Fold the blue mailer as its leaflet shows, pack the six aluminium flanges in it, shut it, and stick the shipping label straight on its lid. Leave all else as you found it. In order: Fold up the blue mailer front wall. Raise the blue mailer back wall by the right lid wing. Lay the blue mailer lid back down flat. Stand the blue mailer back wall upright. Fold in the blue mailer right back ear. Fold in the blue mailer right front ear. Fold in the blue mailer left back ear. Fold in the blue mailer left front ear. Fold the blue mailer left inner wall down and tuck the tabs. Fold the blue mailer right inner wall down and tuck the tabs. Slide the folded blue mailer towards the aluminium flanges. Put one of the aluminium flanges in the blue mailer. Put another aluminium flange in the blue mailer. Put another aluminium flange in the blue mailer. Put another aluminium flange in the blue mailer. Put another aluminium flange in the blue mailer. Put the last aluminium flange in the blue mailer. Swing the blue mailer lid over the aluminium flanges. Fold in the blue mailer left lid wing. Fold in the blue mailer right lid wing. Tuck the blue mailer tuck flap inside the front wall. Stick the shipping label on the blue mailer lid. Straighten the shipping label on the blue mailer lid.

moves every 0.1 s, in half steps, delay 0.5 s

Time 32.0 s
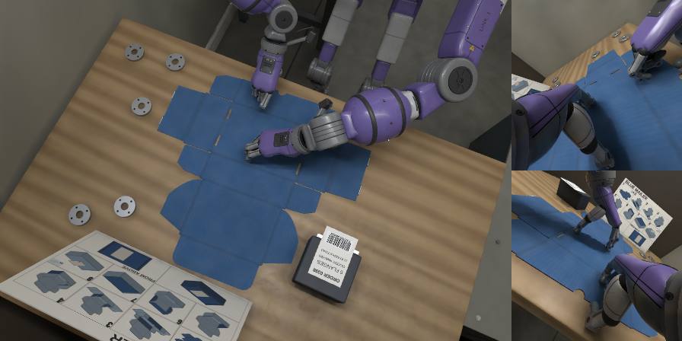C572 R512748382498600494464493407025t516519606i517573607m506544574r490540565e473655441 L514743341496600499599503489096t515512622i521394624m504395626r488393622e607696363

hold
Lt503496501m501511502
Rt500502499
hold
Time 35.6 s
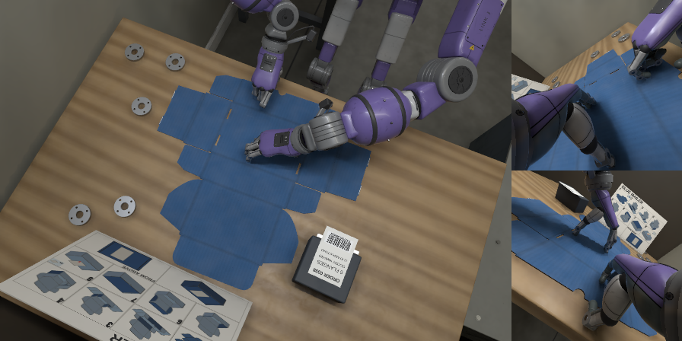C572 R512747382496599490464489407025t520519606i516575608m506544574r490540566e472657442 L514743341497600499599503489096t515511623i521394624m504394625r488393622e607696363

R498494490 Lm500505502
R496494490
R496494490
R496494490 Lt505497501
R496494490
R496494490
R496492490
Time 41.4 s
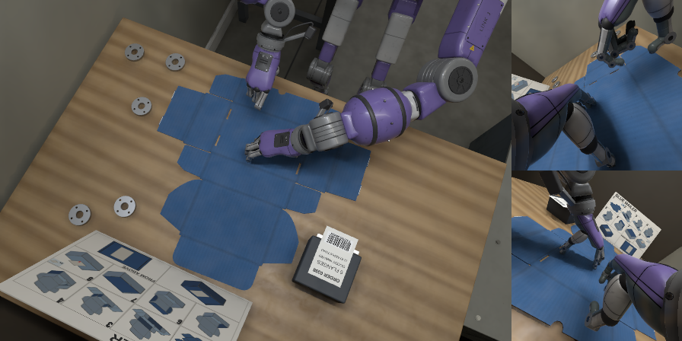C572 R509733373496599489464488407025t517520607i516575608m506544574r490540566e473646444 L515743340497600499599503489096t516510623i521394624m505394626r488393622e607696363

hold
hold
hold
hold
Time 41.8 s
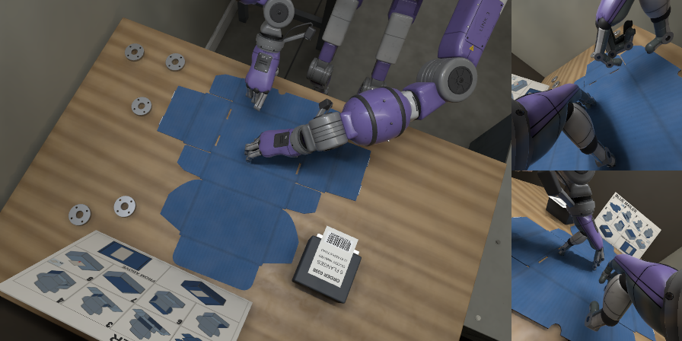C572 R509732373496599489464488407025t517520607i516575608m506544574r490540566e474646444 L515743340498600499599502488096t516510623i521394624m504394625r488393622e607696363

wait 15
Lm500504503
hold
hold
hold
hold
hold
Lm499504501
hold
hold
hold
hold
hold
hold
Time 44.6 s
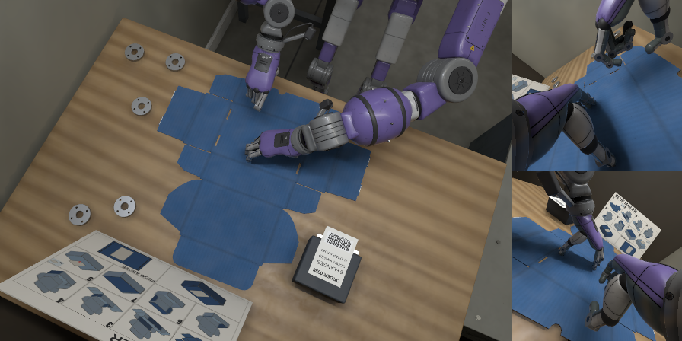C572 R509732373496599489464488407025t517520607i516575608m506544574r490540566e474646444 L515743340497600499599503488096t516510623i521394624m504394626r488393622e607696363

Lm500504502
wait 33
Lm499504502
hold
hold
hold
hold
R498506508498500500500
R498514522496500502500
R498524536494498504500
R500530542492498504500
R502536536492500502500
R502538528492500502500
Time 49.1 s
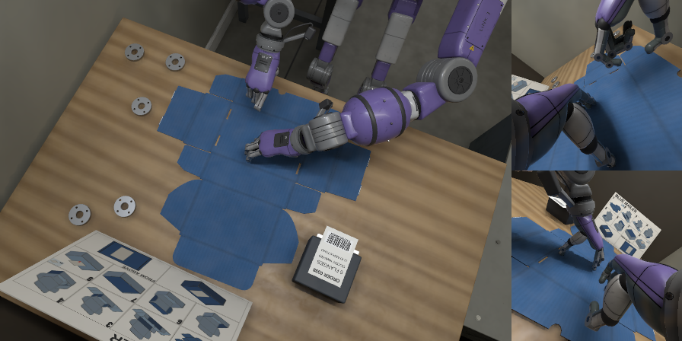C572 R509732373496599489464488407025t517520607i516575608m506544574r490540566e474646444 L515743340497600499599502488096t516510623i521394624m504394625r488393622e607696363

R500538518494500502500 Lm500504502
R500536512
R500530504
R500522502
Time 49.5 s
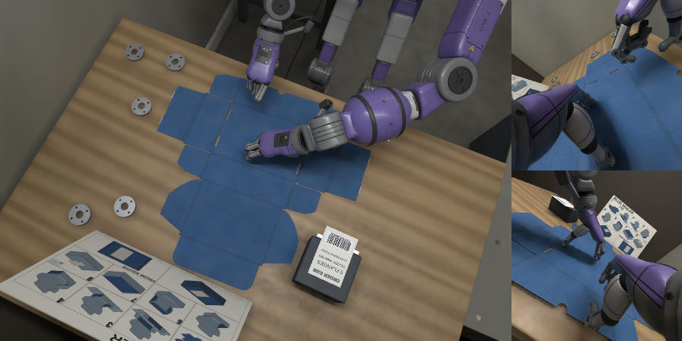C572 R509737381494598484465483408025t517520607i516575608m506544574r490540566e471651449 L515743340497600499599503488096t516510623i521394624m504394625r488393622e607696363

R498512500
R498506498
hold
hold
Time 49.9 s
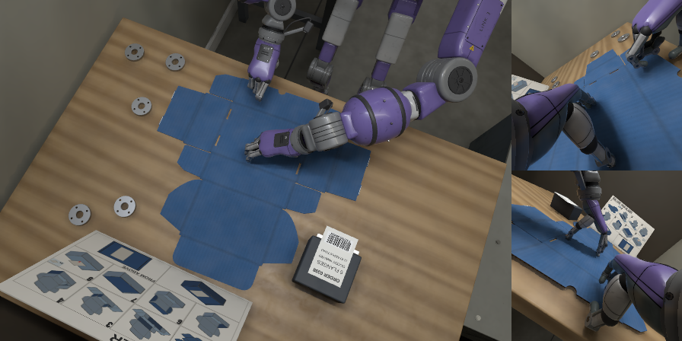C572 R509744384493598480465479409025t517520607i516575608m506544574r490540566e470659450 L515743340497600499599502488096t516510623i521394624m504394625r488393622e607696363

hold
hold
hold
R496502496
hold
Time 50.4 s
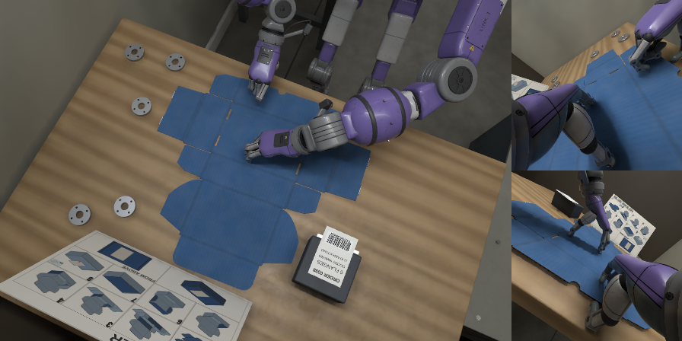C572 R509747385493598480465479409025t517520607i516575608m506544574r490540566e470660449 L515743340497600499599502488096t516510623i521394624m504394625r488393622e607696363

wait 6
R498502496
R496502492
R496502490
R496502488
R494502488
R498502498
R498502500
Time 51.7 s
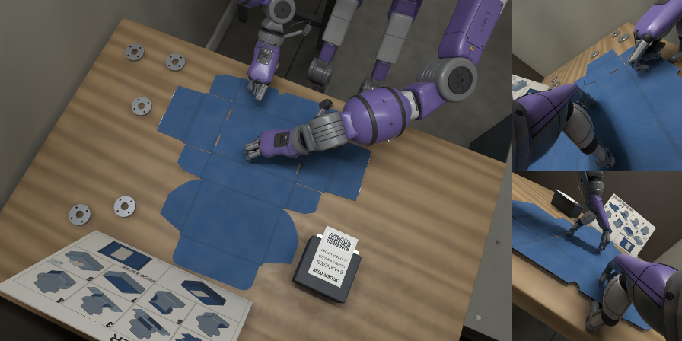C572 R509747384493598480465479409025t517520607i516575608m506544574r490540566e470660449 L515743340497600499599502488096t516510623i521394624m504394625r488393622e607696363

hold
Rt499500499
hold
Rt500500499
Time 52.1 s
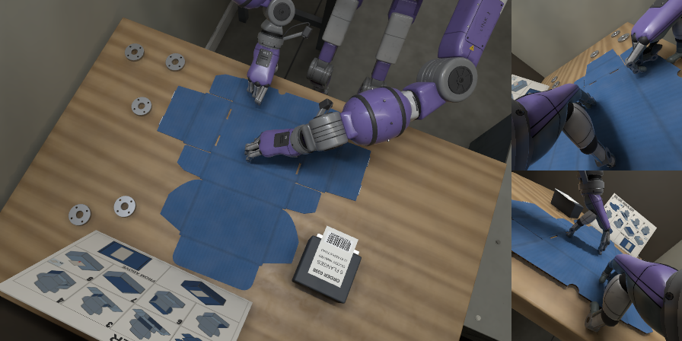C572 R509747383493598481465479409026t517519607i516575608m506544574r490540566e470660448 L515743340497600499599502488096t516510623i521394624m504393625r488393622e607696363

Rt500501500
Rt500501500
Rt500501500
hold
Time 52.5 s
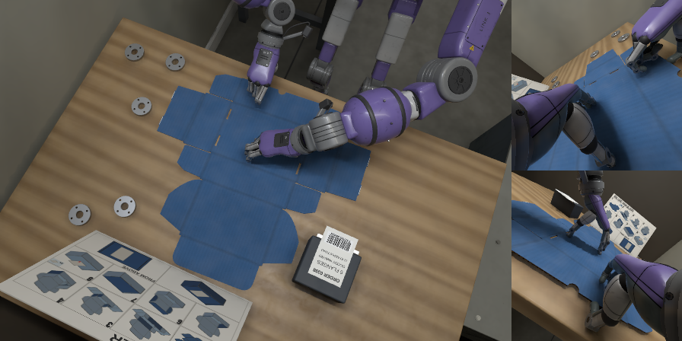C572 R509747383493598480465479409025t516519606i516575608m506544574r490540566e470660449 L515743340497600499599502488096t516510623i521394624m504393625r488393622e607696363

Rt501501500
hold
hold
hold
Rt500501499
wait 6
Rt501501500
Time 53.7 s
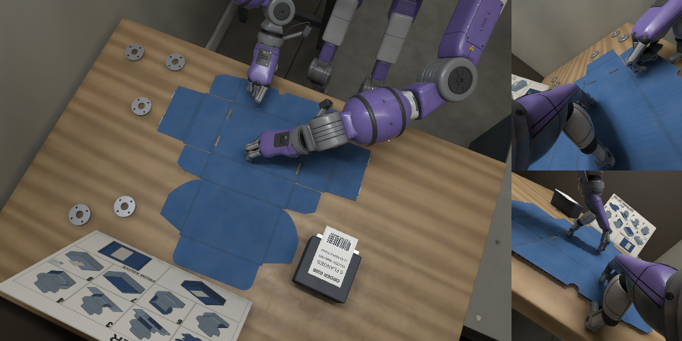C572 R509747383493598480465479409025t518519606i516575608m506544574r490540566e470660449 L515743340497600499599502488096t516510623i521394624m504393625r488393622e607696363

hold
Rt502501500
hold
Rt502500500
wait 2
R498500496
hold
R496500494
R496498494t500501500
R498492494
R498490492
R496488490
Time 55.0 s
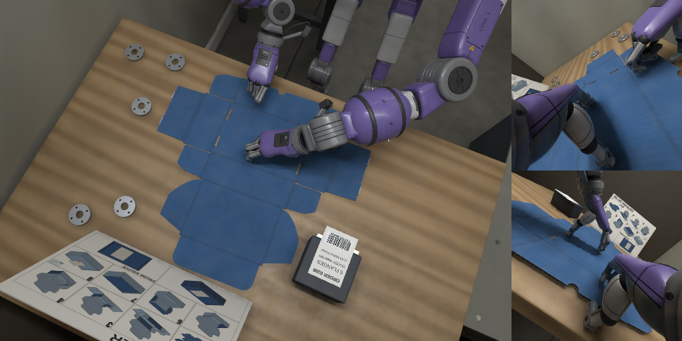C572 R509746383493598480465479409025t519519606i516575608m506544574r490540566e470660449 L515743340497600499599502488096t516510623i521394624m504393625r488393622e607696363

R496488490
R496486490t499502499
R494486490 Lm500505502
R494488490
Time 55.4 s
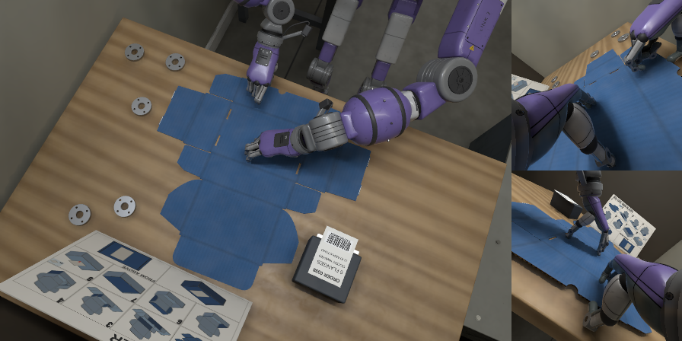C572 R508745383493598480465479409026t519518607i516575608m506544574r490540566e470659449 L515743340497600499599502488096t516510623i521394624m504393625r488393622e607696363

R494490490t500503498
R496494492
hold
R496500492
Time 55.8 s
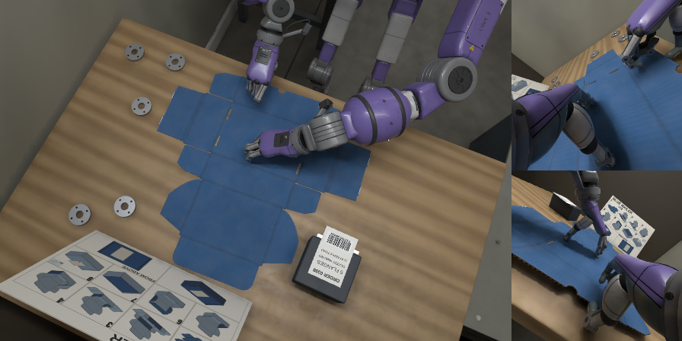C572 R508742382493598480465479409026t519518607i516575608m506544574r490540566e470657450 L515743340497600499599502488096t516510623i521394624m504393625r488393622e607696363

Rt500503499
hold
hold
Rt501503498
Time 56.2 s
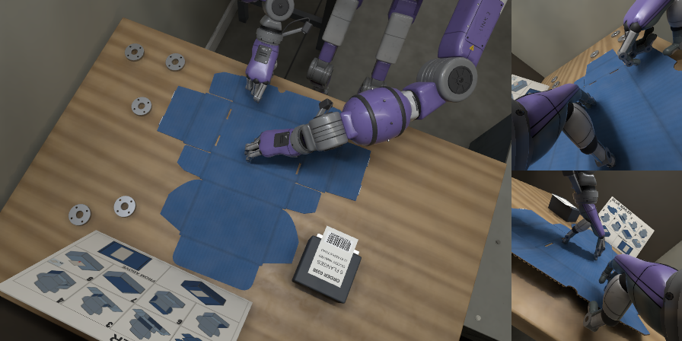C572 R508740382493598480465479409026t519519606i516575608m506544574r490540566e470656451 L515743340497600499599502488096t516510623i521394624m504393625r488393622e607696363

Lm501505501
hold
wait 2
R496500492
Rt501502499 Lm501505503
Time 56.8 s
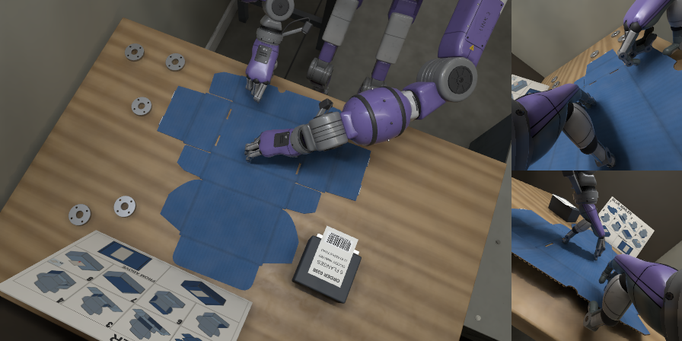C572 R508740382493598481465479409025t519519606i516575608m506544574r490540566e470656451 L515743340497600499599502488096t516510623i521394624m504393625r488393622e607696363

L506532502
hold
hold
Lm500505502
Rt501502500
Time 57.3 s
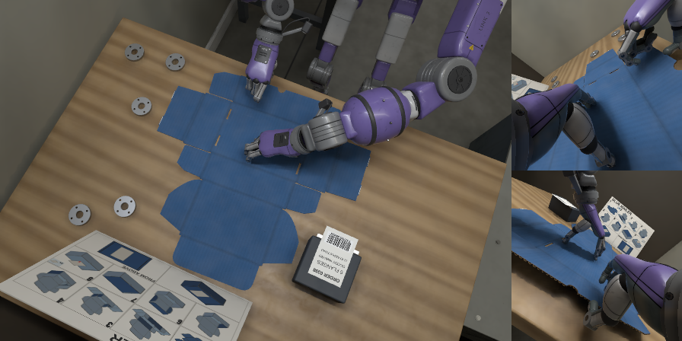C572 R508740382493598481465479409025t519519606i516575608m506544574r490540566e470656451 L515743340498600499599502489096t516510623i521394624m504393624r488393622e607696363

hold
hold
hold
hold
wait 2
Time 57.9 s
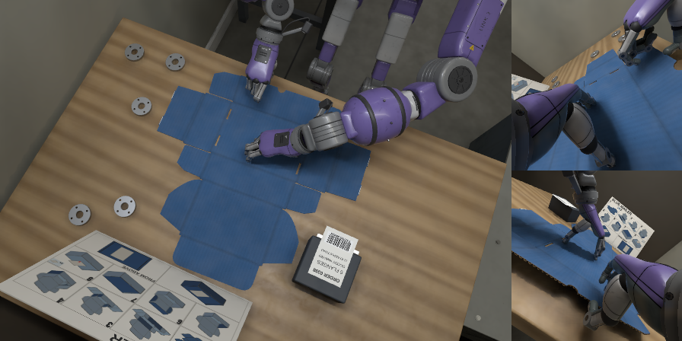C572 R508740382493598480465479409025t519519606i516575608m506544574r490540566e470656451 L515743340497600499599502489096t516510623i521394624m504394625r488393622e607696363

hold
hold
Rt500503499
hold
hold
Rt499503499
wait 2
Lm501505502
hold
R496500492
R494494490
R494490488
R492488486
R492486484
R490484482
R490484480
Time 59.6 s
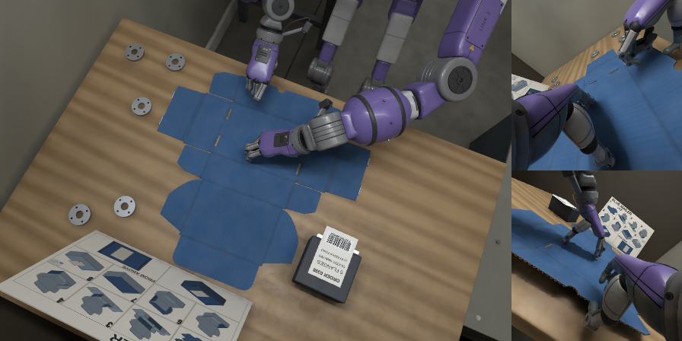C572 R508740381493598481465479409025t518519606i516575608m506544574r490540566e470656451 L514743340497600499599502489096t516510623i521394624m504394625r488393622e607696363

R490482480
R490484480
R490486480
R490486480
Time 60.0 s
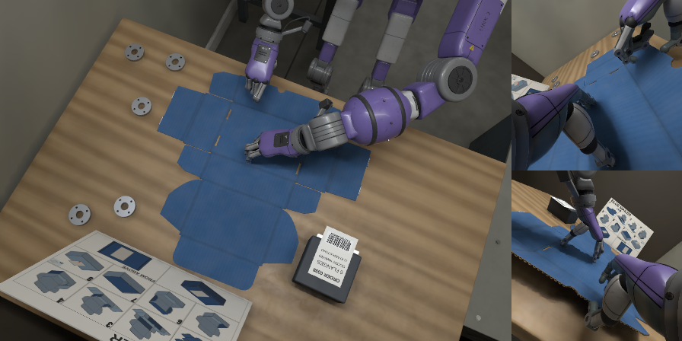C572 R508737380493598480465479409025t518519606i516575608m506544574r490540566e470654451 L514743340497600499599503489096t516510623i521394624m504394625r488393622e607696363

R492488482
R492490484 Lm500505502
R494490486
R494492488
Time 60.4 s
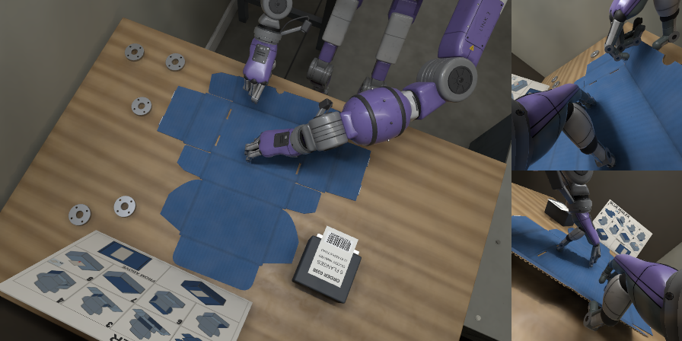C572 R507734377493598480465479409025t518519606i516575608m506544574r490540566e470652451 L514743340497600499599503489096t516510623i521394624m504394625r488393622e607696363

R496496492
Rt500502498
R498502496
R498502494t499502498
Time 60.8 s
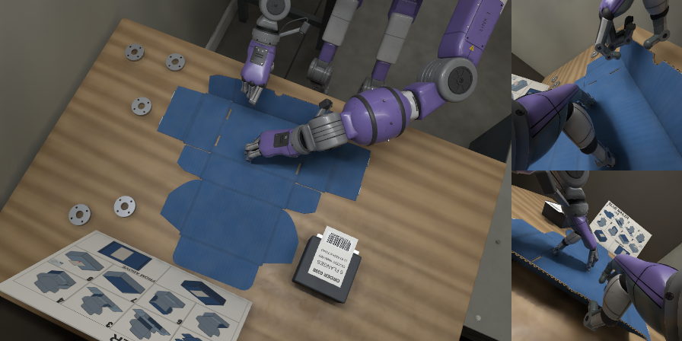C572 R505731374493598480465479409025t519519607i516575608m506544574r490540566e471649451 L514743340497600499599503489096t516510623i521394624m504394625r488393622e607696363

Rt499501499
hold
R496502496t500500499
Rt501500499
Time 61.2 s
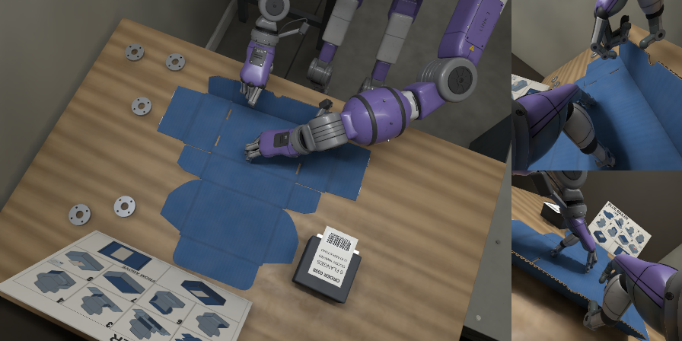C572 R505730373493598480465479409025t519520606i516575608m506544574r490540566e471649451 L514743340497600499599503489096t516510623i521394624m504394625r488393622e607696363

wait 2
Rt501500500
hold
Rt501500500
Rt501500500
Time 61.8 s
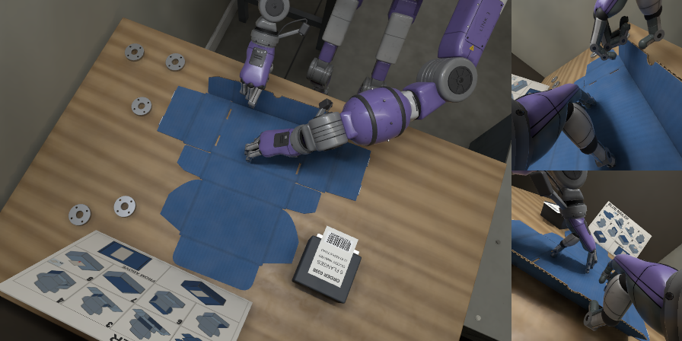C572 R505730373493598480465479409025t519520605i516575608m506544574r490540566e471649450 L514743340497600499599503489096t516510623i521394624m504394625r488393622e607696363

Rt502500500
hold
hold
Lm500504502
hold
hold
Rt500501499
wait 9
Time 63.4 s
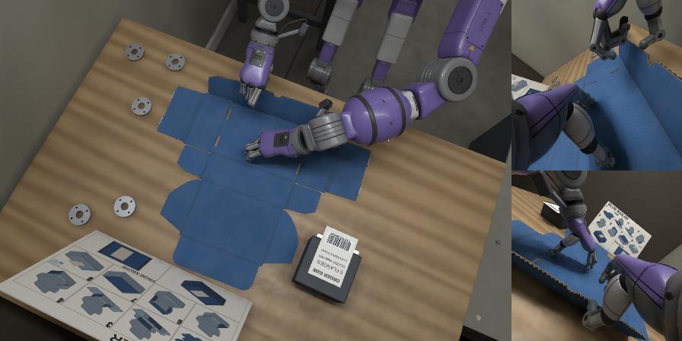C572 R505730373493598480465479409025t520519606i516575608m506544574r490540566e471649451 L514743340497600499599503489096t516510623i521394624m504394625r488393622e607696363

hold
hold
Rt500501500
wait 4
Rt499501500
hold
hold
Rt498501499
hold
hold
R494502492
R492500488
R490500484
R488502480t499501500
R486504476t500501500
R482506476
R480508478
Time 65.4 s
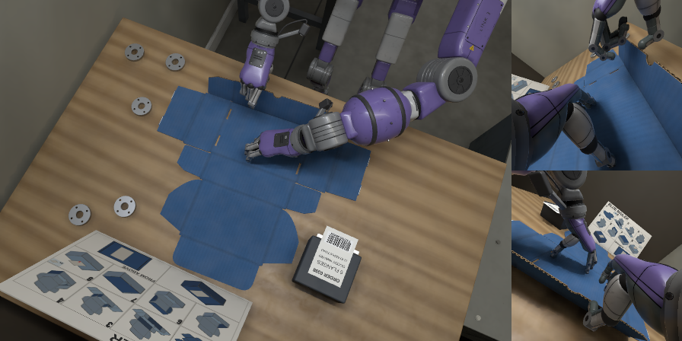C572 R505730372493598480465479409025t519519606i516575608m506544574r490540566e471649450 L514743340497600499599503488096t516510623i521394624m504394625r488393622e607696363

R480508482
R478510486
R474512490
R470512490t498501500
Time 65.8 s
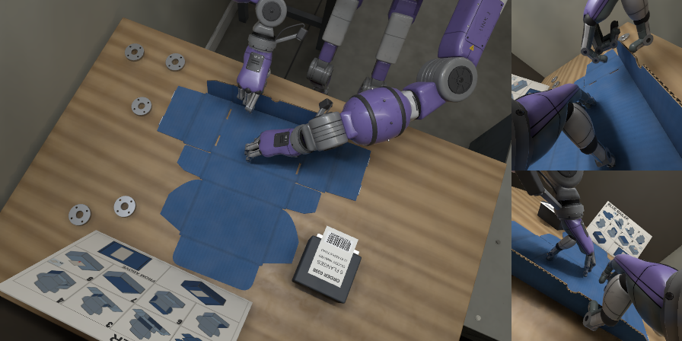C572 R503730369493598480465479409025t519519606i516575608m506544574r490540566e472648449 L515743340497600499599502488096t516510623i521394624m504394625r488393622e607696363

R472512490
R472514488t497500500
R476514488
R482512486
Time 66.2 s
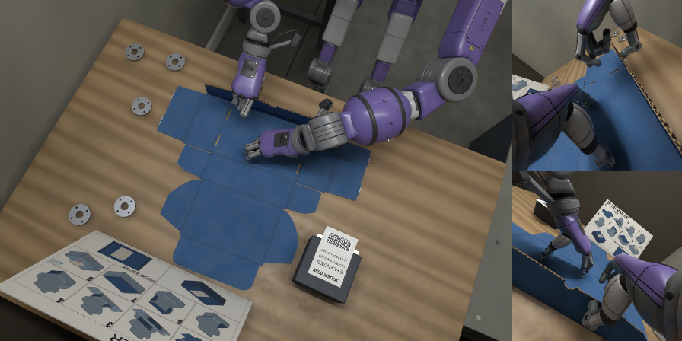C572 R499731366493598480465479409025t520519606i516575608m506544574r490540566e472648448 L515743340497600499599503489096t516510623i521394624m504394625r488393622e607696363

R488510484t498501500
R492510486
R494508490
R494506492
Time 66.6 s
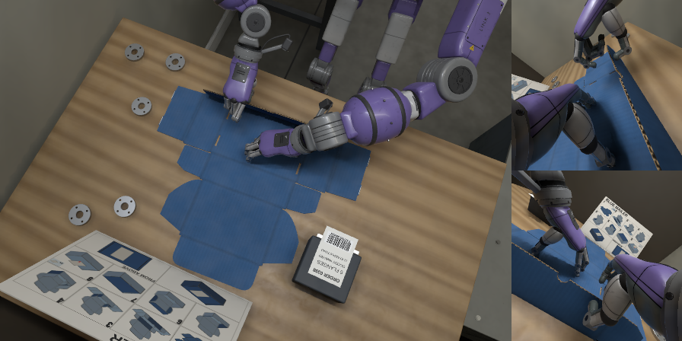C572 R494732364493598480465479409025t519519606i516575608m506544574r490540566e472649448 L515743340497600499599503489096t516510623i521394624m504394625r488393622e607696363

hold
Rt500501500
hold
hold
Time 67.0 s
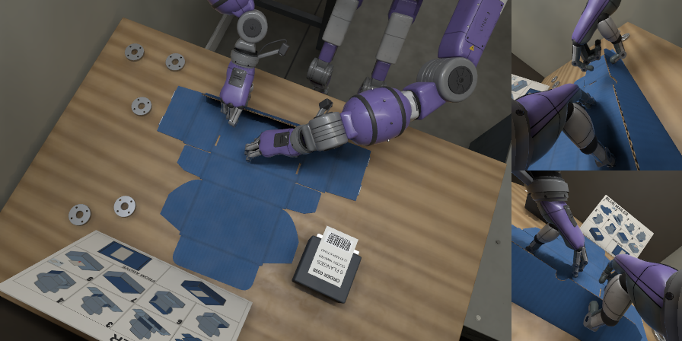C572 R493733362493598480465479409025t518519606i516575608m506544574r490540566e472649447 L515743340497600499599502489096t516510623i521394624m504393625r488393622e607696363

hold
Lm501504502
hold
hold
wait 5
